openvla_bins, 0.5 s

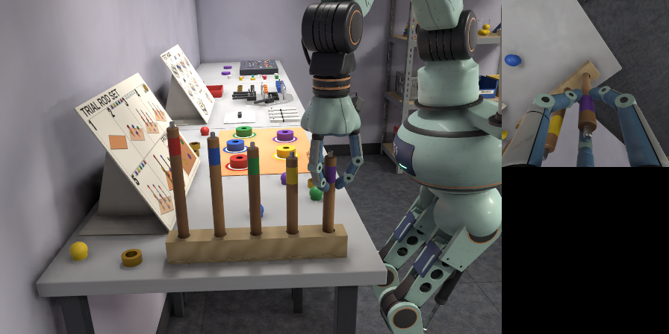R 134 23 754, 4 93 35, 34 32 -88, 13, tips 0 -13 145, 13 7 146, -13 7 146. Base. Camera 433, -4 -93 -35

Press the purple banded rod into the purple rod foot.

129 88 149 128 128 128 34 128 128 128 128 128 128 128 128 128 128 128 128
